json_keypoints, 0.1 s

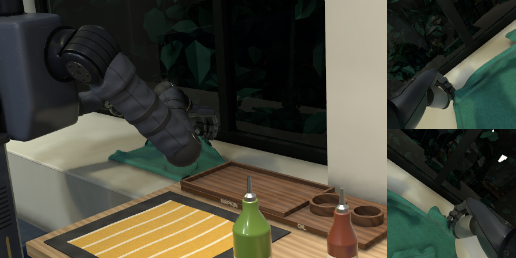R 624 -124 87, 22 -5 -97, 95 -24 22, 0, tips 17 47 120, 21 60 125, 4 54 124, -12 52 122, -28 53 109. L 678 130 49, 26 -6 -96, -93 24 -27, 0, tips 12 -47 121, 17 -59 126, 3 -55 126, -12 -49 121, -28 -51 109. Base. Camera -938 -1202 652, 78 56 -27, 56 -82 -7
{"right": {"points": [598.3, -118.3, 203.8, 614.8, -122.0, 84.6, 633.8, -126.8, 89.0], "thumb": [17.1, 47.0, 120.4], "index": [21.3, 59.5, 125.4], "middle": [4.2, 53.5, 123.8], "ring": [-12.5, 52.0, 121.6], "little": [-27.9, 53.2, 109.4]}, "left": {"points": [646.6, 137.9, 164.5, 669.0, 132.8, 46.3, 687.6, 128.1, 51.7], "thumb": [12.2, -47.1, 121.0], "index": [17.2, -58.9, 125.9], "middle": [3.1, -54.9, 125.6], "ring": [-12.3, -48.8, 121.5], "little": [-27.7, -50.8, 109.2]}, "base": [0.0, 0.0, 0.000]}

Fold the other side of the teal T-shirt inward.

{"right": {"points": [577.8, -112.0, 204.8, 598.3, -117.2, 86.2, 617.0, -121.9, 91.3], "thumb": [19.6, 69.0, 108.2], "index": [19.9, 39.6, 117.2], "middle": [4.4, 47.2, 120.3], "little": [-27.8, 53.2, 109.4]}, "left": {"points": [636.6, 141.7, 164.3, 662.9, 135.0, 46.9, 681.3, 130.4, 53.0], "thumb": [19.7, -70.5, 107.3], "index": [19.6, -37.6, 116.5], "middle": [4.5, -44.9, 120.6], "ring": [-12.3, -48.7, 121.5], "little": [-27.6, -51.2, 109.2]}, "base": [0.2, 0.0, 0.000]}
